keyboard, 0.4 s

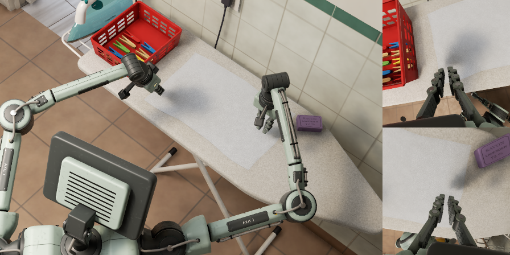R 326 1455 949, 5 100 6, 77 0 -64, 11. L -8 1454 1075, 28 89 36, 77 1 -64, 10. Camera 2397, 6 84 54, 100 -7 0

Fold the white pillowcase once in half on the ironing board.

R> a9 r16 w61 i2 l2 z61 L> d40 r15 s37 i1 l2 z61
